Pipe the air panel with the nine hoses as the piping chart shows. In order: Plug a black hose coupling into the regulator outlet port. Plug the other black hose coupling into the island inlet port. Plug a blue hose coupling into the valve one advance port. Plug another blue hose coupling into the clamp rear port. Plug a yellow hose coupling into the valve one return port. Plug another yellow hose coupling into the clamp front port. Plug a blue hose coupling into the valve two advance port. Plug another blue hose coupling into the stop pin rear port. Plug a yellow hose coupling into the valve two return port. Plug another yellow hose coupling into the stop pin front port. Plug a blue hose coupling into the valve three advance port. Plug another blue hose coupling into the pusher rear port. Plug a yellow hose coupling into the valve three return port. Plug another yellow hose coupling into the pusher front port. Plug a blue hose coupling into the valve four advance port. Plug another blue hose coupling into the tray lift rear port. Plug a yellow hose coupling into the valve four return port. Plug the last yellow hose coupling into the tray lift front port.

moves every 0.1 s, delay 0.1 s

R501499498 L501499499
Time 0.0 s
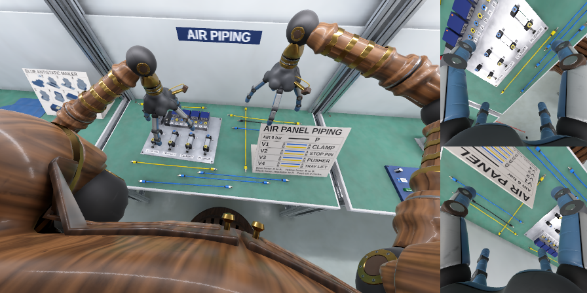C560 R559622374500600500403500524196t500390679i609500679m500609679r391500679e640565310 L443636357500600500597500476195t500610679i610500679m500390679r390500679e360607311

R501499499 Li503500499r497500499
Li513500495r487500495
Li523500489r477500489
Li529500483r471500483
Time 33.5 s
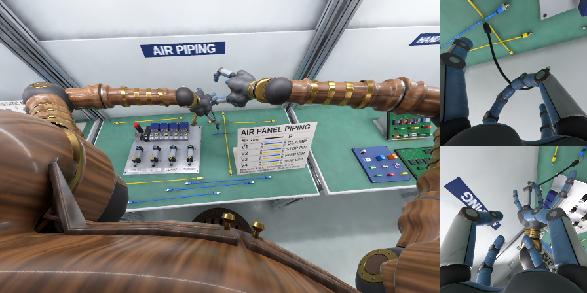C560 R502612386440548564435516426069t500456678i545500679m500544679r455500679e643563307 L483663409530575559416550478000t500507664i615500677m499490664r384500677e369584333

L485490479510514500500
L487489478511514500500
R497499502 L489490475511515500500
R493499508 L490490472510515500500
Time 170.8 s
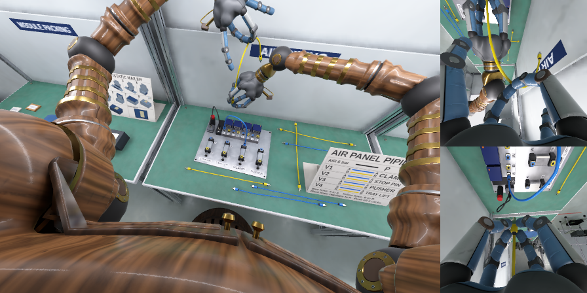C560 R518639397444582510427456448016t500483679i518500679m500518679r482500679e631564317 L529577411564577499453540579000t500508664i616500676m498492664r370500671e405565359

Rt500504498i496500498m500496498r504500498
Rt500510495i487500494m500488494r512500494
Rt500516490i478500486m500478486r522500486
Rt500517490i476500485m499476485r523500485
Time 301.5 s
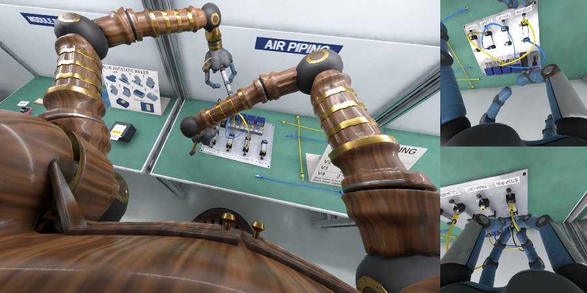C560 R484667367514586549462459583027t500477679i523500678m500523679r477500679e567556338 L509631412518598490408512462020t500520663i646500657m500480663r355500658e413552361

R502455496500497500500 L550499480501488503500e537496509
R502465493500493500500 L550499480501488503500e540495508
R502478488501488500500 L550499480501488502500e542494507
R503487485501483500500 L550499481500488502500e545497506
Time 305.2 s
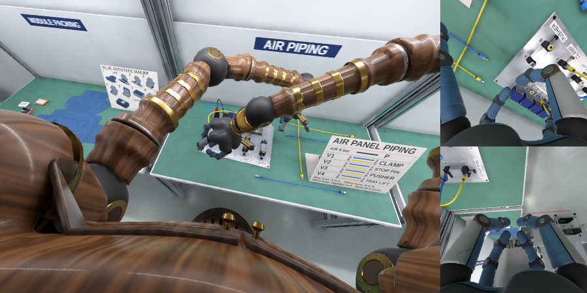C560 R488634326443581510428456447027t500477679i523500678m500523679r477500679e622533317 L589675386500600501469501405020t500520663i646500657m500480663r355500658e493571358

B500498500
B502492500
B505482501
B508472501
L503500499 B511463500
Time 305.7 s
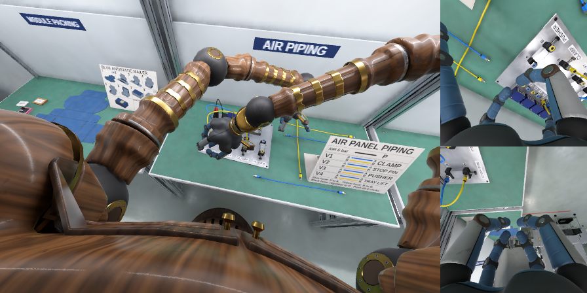C560 R489634326443582510427456447027t500477679i523500678m500523679r477500679e624533317 L589674386501600501469501405020t500520663i646500657m500480663r355500658e494571358

B513456500
B514450501
B516445501
B517443501
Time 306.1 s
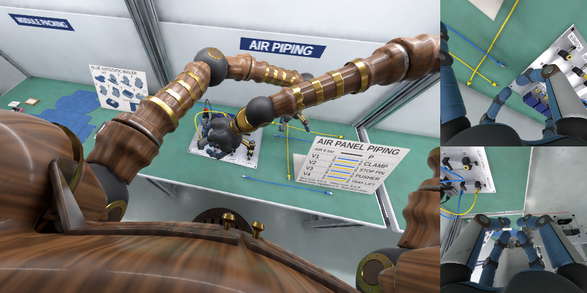C560 R488634326443581510427456447027t500477679i523500678m500523679r477500679e625532317 L589674386501600501469501405020t500520663i646500657m500480663r355500658e496571358

B517442501
B517443501
B516445500
L498499499 B514449500
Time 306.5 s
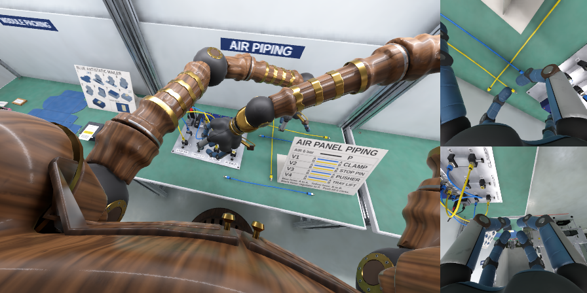C560 R488634326443581510428456447027t500477679i523500678m500523679r477500679e625533317 L588674386500600501469501405020t500520663i646500657m500480663r355500658e495571358

B513455501
B511462501
B509471500
R496500499 B506480500
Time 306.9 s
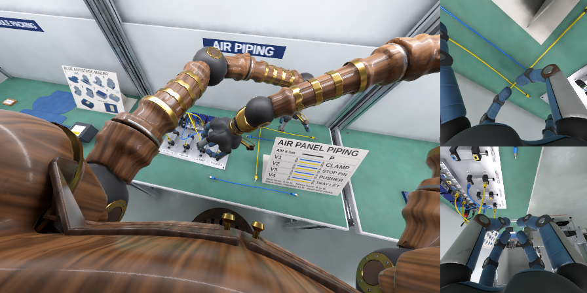C560 R487634326442581510428455447027t500477679i523500678m500523679r477500679e621533318 L587675386500600501469501405020t500520663i646500657m500480663r355500658e492571358

B503490500
hold
hold
hold
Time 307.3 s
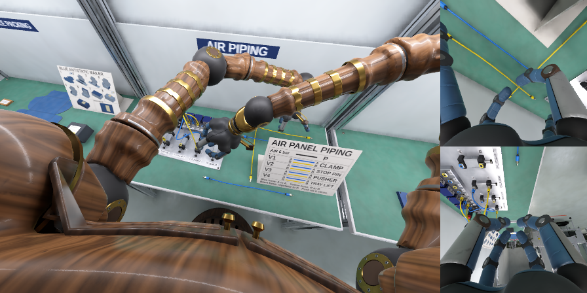C560 R487634326443581510428456447027t500477679i523500678m500523679r477500679e621533318 L588674386500600501469501405020t500520663i646500657m500480663r355500658e491570358

hold
hold
hold
hold
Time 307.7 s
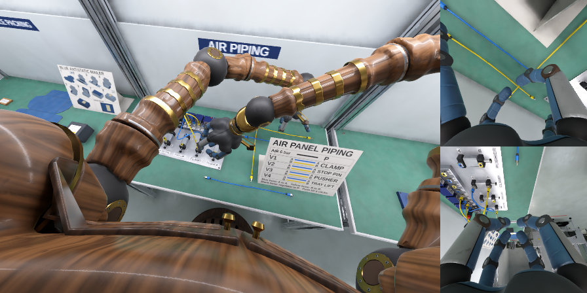C560 R488634326443581510428456447027t500477679i523500678m500523679r477500679e622533317 L589675386500600501469501405020t500520663i646500657m500480663r355500658e492571358

hold
Rt500499500i501500500m500501500r499500500 L498500499
R499500498t500494500i507500500m500507500r493500500 L499505498
R501500498t500488500i513500500m500512500r488500500 L500512498
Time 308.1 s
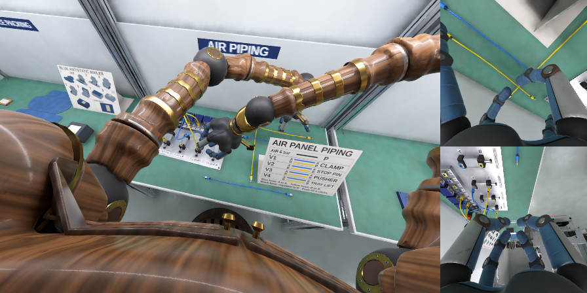C560 R488634326443581510428456447028t500476679i523500678m500524679r476500679e622533317 L589675386500600501469501405020t500520663i646500657m500480663r355500658e493572358

R502500498t500484500i517500501m500516500r484500500 L500521498
R502500498t500485500i516500501m500516500r484500500 L500528498
R501500498500501500500 L500535497e511523491
R500500498 L500539496e514526489
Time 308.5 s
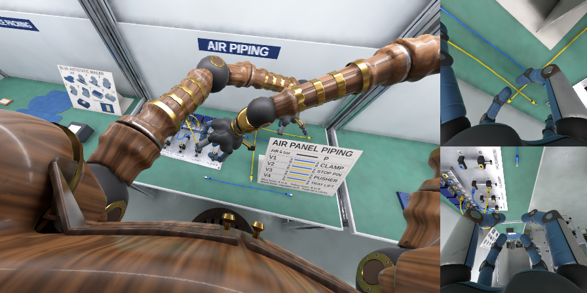C560 R489634325443581510428456447059t500460679i539500679m500538679r462500679e623532317 L589684385500600500469500405020t500520663i646500657m500480663r355500658e494577356

L501537496e513527488
R499500498 L500531497e511524490
L500522498500501499500
L499515499
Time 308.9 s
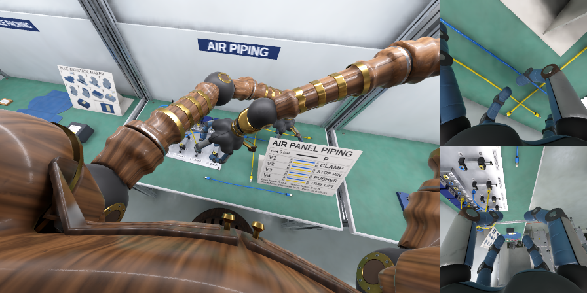C560 R490634325443581511427456448069t500456679i544500679m500544679r456500679e623533316 L590701384500600500468500405020t500520663i646500657m500480663r355500658e500589351

R498499499 L499507498
hold
hold
hold
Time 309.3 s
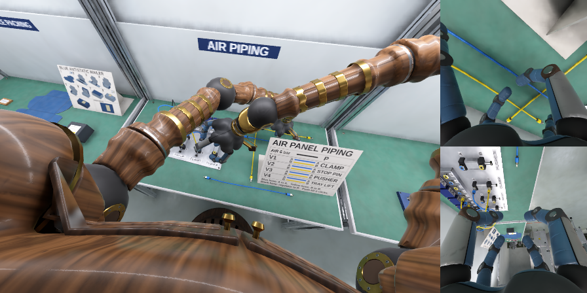C560 R490634325443581511427455448069t500456679i544500679m500544679r456500679e624533316 L590704384501600500468500405020t500520663i646500657m500480663r355500658e500590351

hold
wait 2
R499500500 L499498500
hold
L499499499
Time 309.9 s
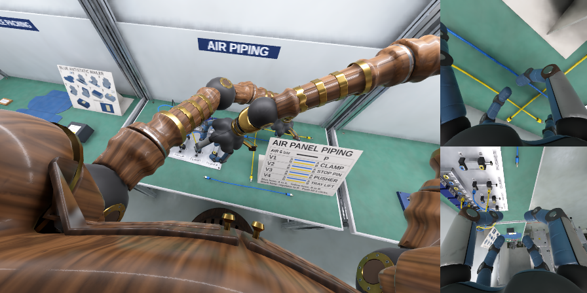C560 R490634325443581511427455448069t500456679i544500679m500544679r456500679e624532316 L590704384501600500468500405020t500520663i646500657m500480663r355500658e500590351

hold
hold
Le507499497
Le510493497
Le511491497
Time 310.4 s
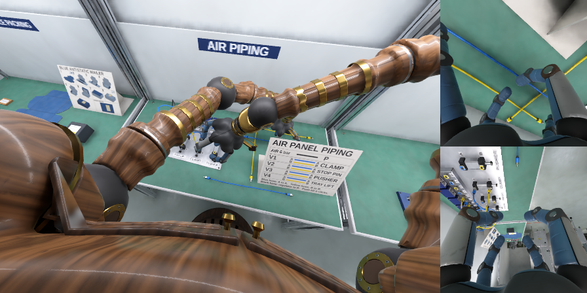C560 R490634325443581511427455448069t500456679i544500679m500544679r456500679e624533316 L590705384501600500468500405020t500520663i646500657m500480663r355500658e502588350

Le511490496
Le513489495
Le512492495
Le511493495
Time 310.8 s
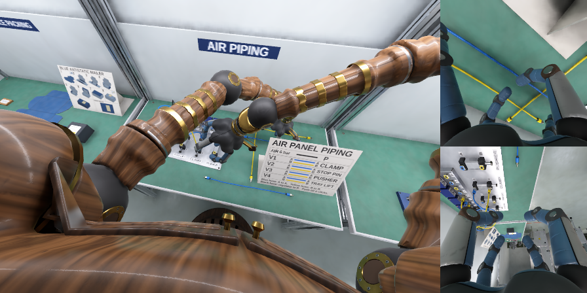C560 R490634325443581511427455448069t500456679i544500679m500544679r456500679e624533316 L590705384501600500468500405020t500520663i646500657m500480663r355500658e505582350

L498501499500500500500
L499513499
L498525499500499500500e512525487
R498500499 L498519499e511518489
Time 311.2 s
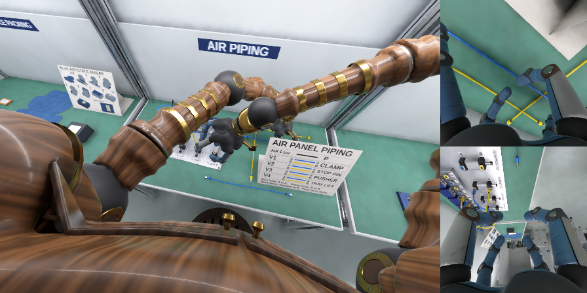C560 R490634325443581511427456448069t500456679i544500679m500544679r456500679e624533316 L590711384500600500469500405020t500520663i646500657m500480663r355500658e509585347

L499505499
hold
hold
hold
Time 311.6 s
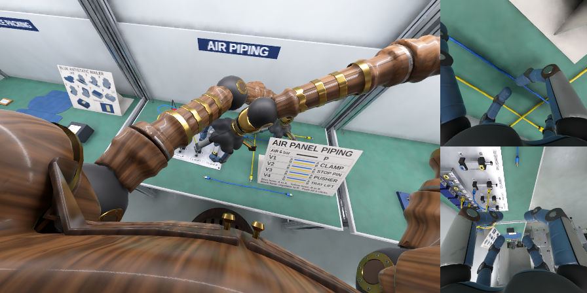C560 R490634325443581511427456448069t500456679i544500679m500544679r456500679e623533316 L590712384500600500469500405020t500520663i646500657m500480663r355500658e509585346

hold
Lt500497500m500503500r499500499
L499499499t500495500m500505500
Lt500495500m500505500
Lt500495500m500505500
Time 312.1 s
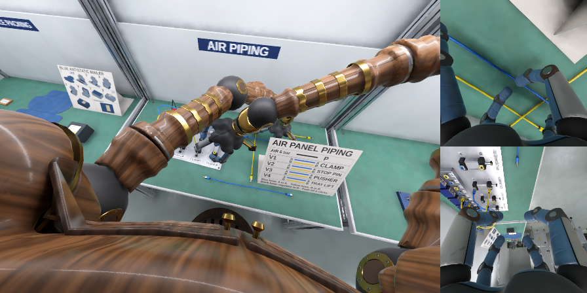C560 R490634325443581511427455448069t500456679i544500679m500544679r456500679e623533316 L590712384500600500469500405013t500516663i646500657m500483663r356500659e509586346

Lt500495500m500505500
Lt500495500m500505500
Lt500495500m500506500
Lt500495500m500506500
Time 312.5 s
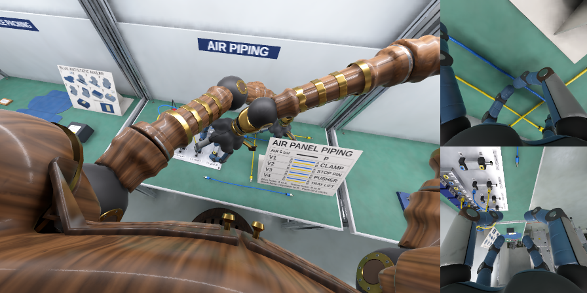C560 R490634325443581511427455448069t500456679i544500679m500544679r456500679e623533316 L590712384500600500469500405001t500510663i646500657m500489663r356500659e509586346

Lt500498498i499500501m500504497r499500499
Lt500492493i497500503m500513489r502500501
Lt500494496i492500506m500509493r510500508
Lt500498499i492500506m500503498r510500508
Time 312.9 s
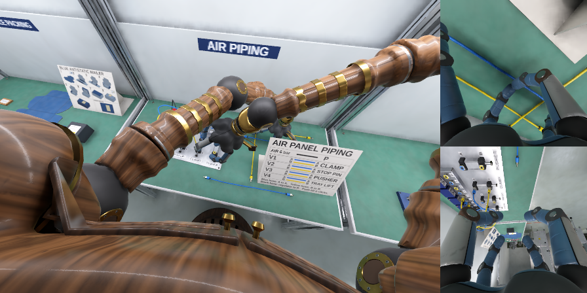C560 R490634325443581511427455448069t500456679i544500679m500544679r456500679e623533316 L590712384500600500469500405000t500507662i644500659m500493662r359500662e509586346

Li492500506r503500503
Lt500499499i495500504m500503498r498500498
Li496500503m500503498r496500497
Li496500503r499500499
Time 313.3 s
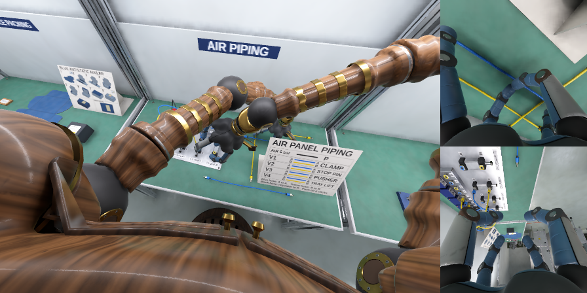C560 R490634325443581511427455448069t500456679i544500679m500544679r456500679e623533316 L590712384500600500469500405000t500508663i635500666m500492663r366500667e509586346

Li496500503r501500501
Lm500502498r501500500
Lt500499499i499500501
hold
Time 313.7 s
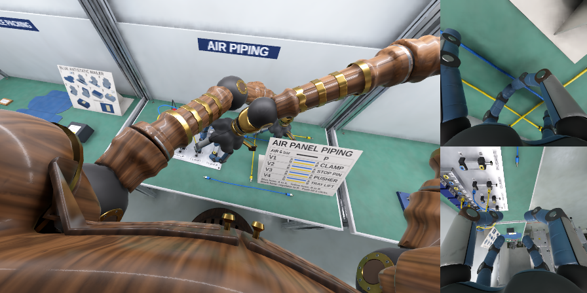C560 R490634325443581511427455448069t500456679i544500679m500544679r456500679e623533316 L590712384500600500469500405000t500508663i631500669m500492663r366500667e509586346

Lr503500502
Lr503500502
hold
hold
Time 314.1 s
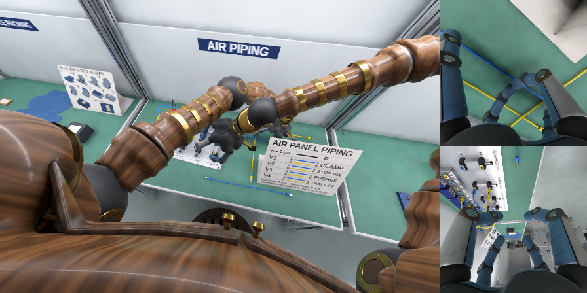C560 R490634325443581511427455448069t500456679i544500679m500544679r456500679e623533316 L590712384500600500469500405000t500508663i632500669m500492663r368500668e509586346

L499498499
L499495499
L498489499e496501503
L498477499e491494508
L498466499e488488511
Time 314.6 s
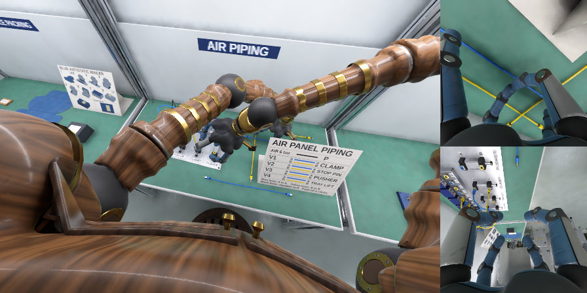C560 R490634325443581511427455448069t500456679i544500679m500544679r456500679e623533316 L590709384500600500469500405000t500508663i632500669m500492663r368500668e508584347

L499454499m500502498
L499448499
L499445499
L499445498e493468506
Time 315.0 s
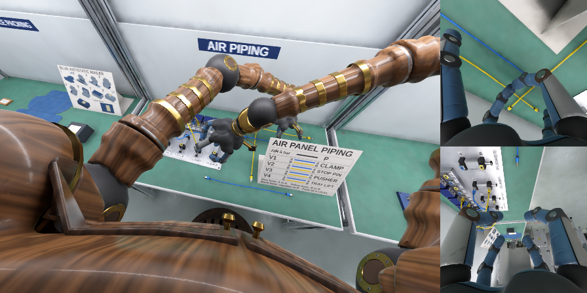C560 R490634325443581511427455448069t500456679i544500679m500544679r456500679e624533316 L590686384501600501469501405000t500508663i632500669m500492663r368500668e500569354

L499444499e496466503
L499445499e496471502
L499451499e497475500
L498458499499500501500
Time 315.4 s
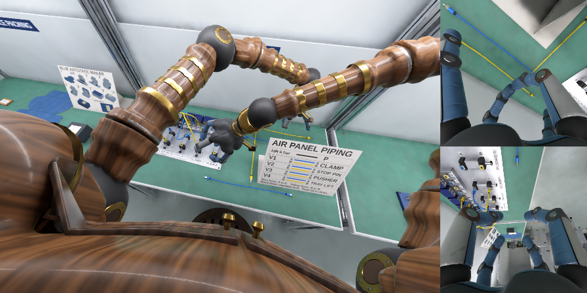C560 R490634325443581511427455448069t500456679i544500679m500544679r456500679e624533316 L590663384501600501469501405000t500508663i632500669m500491663r368500668e496553356

L499464499
L499471499
L499475499
L499476499e502491498
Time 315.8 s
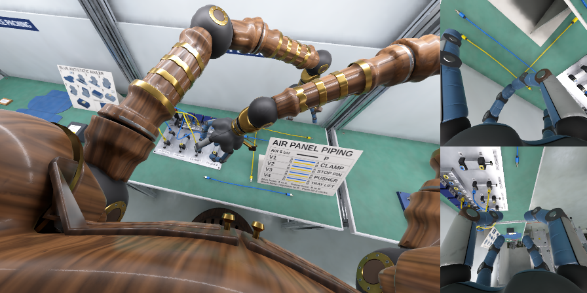C560 R490634325443581511427455448069t500456679i544500679m500544679r456500679e624532316 L590649384500600500469500405000t500508663i632500669m500491663r368500668e494546355

L498480499e502492498
L498486498e502497499
L498493499e501500499
Le502502499
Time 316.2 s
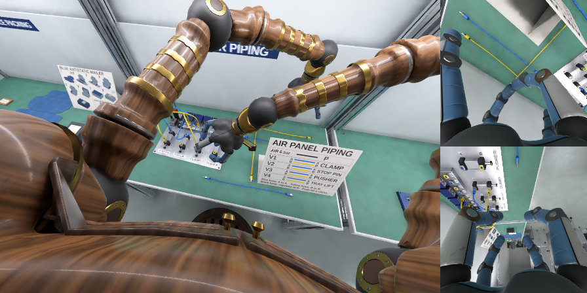C560 R490634325443581511427455448069t500456679i544500679m500544679r456500679e624533316 L590643384500600500469500405000t500508663i632500669m500491663r368500668e494542355

L499499499
hold
hold
hold
R506500499 L499505499t500501499i501500499m500501498r499500499
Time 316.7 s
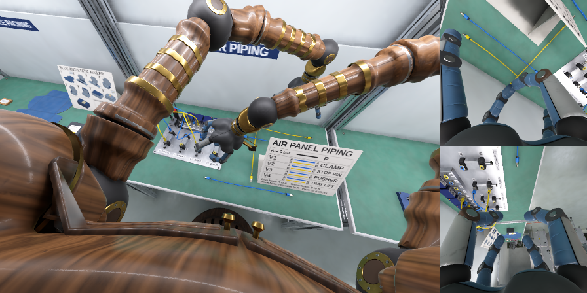C560 R490634325443581511427455448069t500456679i544500679m500544679r456500679e624533316 L590643384500600500469500405000t500508663i632500669m500491663r368500668e494542355

R514500499 L499513499t500506500i507500495m500495500r493500495
R523500499e526505482 L499521499t500511500i512500491m500489500r488500491
R530500498e532507476 L499528499t500511501i512500491m500488501r487500490
R539500498e534495468 L499537499i508500493
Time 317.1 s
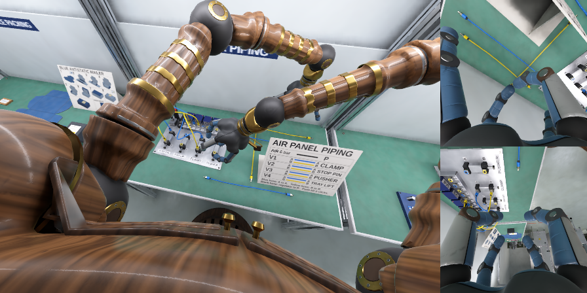C560 R498634326443581511427456448069t500456679i544500679m500544679r456500679e634533309 L591650384500600500469500405011t500516662i640500662m500485662r360500662e496548355

R546499499e539498460 L499542499m500496501
R548500499e543507455 L498544499
R548500499e537505454 L498545499
R547500499500500499500e532501454 L498545499
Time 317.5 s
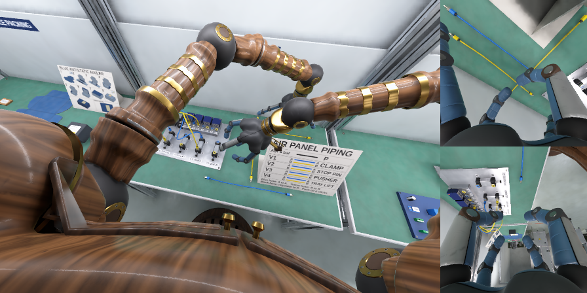C560 R519634326442581511427455448069t500456679i544500679m500544679r456500679e651533289 L590670384500600500469499405022t500521663i645500658m500479663r354500658e498560355

R547500499e529505453 L497544500t500499500m500501500
R547500499e529512451 L497544500
R548500500e527517450 L499543499
R548501500e524520451 L499538498
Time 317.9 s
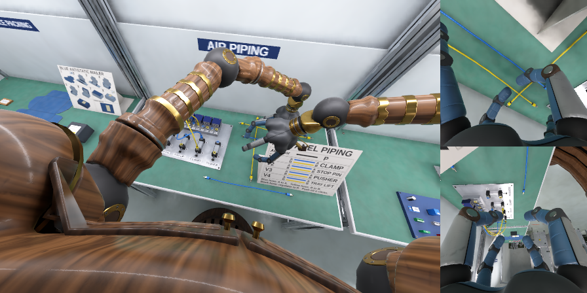C560 R541634326443581511427456448069t500456679i544500679m500544679r456500679e665536267 L590690384500600499469499405020t500520663i646500657m500480663r354500658e502574352

R547500499e519521454 L498532499
R541499499e514517460 L498523499
R532500499e509514471 L498515499
R523500500e506512480 L498507500
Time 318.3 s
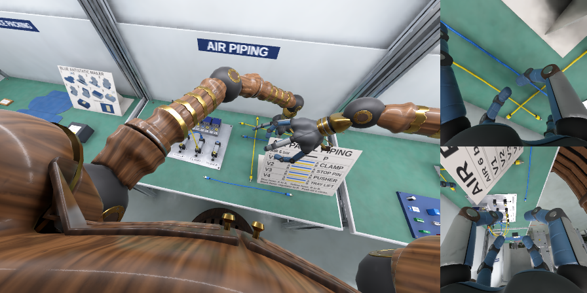C560 R560634327443581511427456448069t500456679i544500679m500544679r456500679e671543249 L589703384500600500469500405020t500520663i646500657m500480663r354500658e504583350

R516500500e504509487
R508500500e502504494
hold
hold
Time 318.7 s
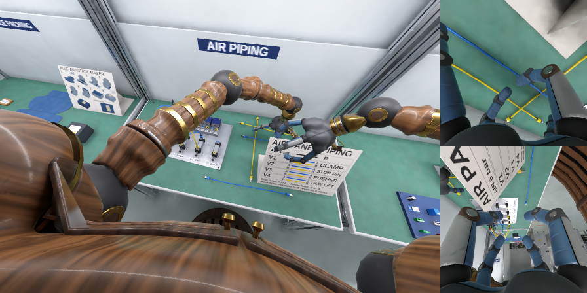C560 R567634327443581511427456448069t500456679i544500679m500544679r456500679e672544244 L589705385500600500469500405020t500520663i646500657m500480663r354500658e504583350

hold
hold
L499514498
L499527498
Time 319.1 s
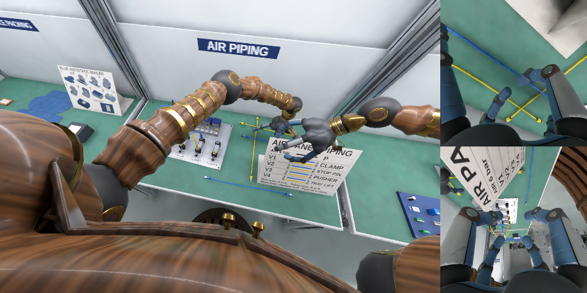C560 R567634327443581511427456448069t500456679i544500679m500544679r456500679e672544245 L590705385500600500469500405020t500520663i646500657m500480663r354500657e505585349

L499528497
L499521499
L498516499
L498511499
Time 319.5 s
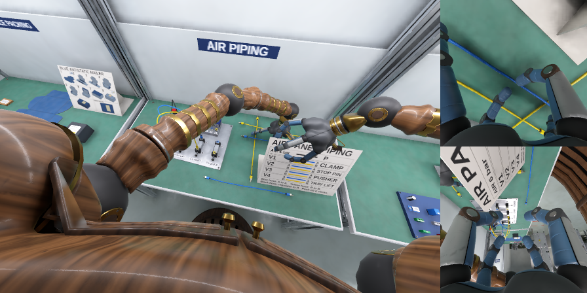C560 R567634327443581511427456448069t500456679i544500679m500544679r456500679e672544245 L590717385500600500469499405020t500520663i646500657m500480663r354500657e508595344

L498506498
hold
hold
hold
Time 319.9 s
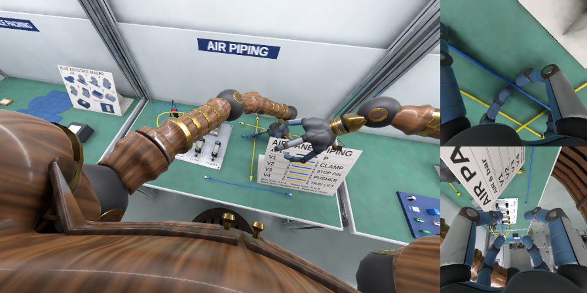C560 R567634327443581511427456448069t500456679i544500679m500544679r456500679e672544245 L590719384500600500469500405019t500520663i646500657m500480663r354500657e508596344

Lt500495500m500505500
hold
Lt500495500m500505500
Lt500495500m500505500
Lt500496500m500505500
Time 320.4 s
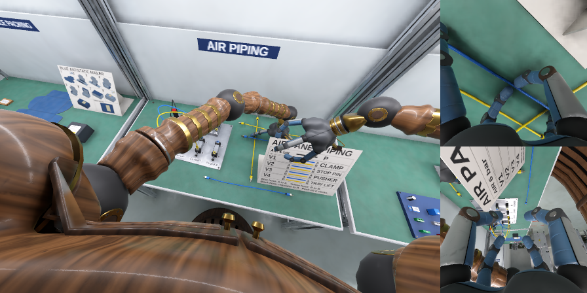C560 R567634327443581511427456448069t500456679i544500679m500544679r456500679e672544245 L590719384500600500469500405009t500514662i646500657m500486662r354500657e508596344

Lt500496500m500504500
Lt500496500m500504500
Lt500496500m500505500
Lt500495500
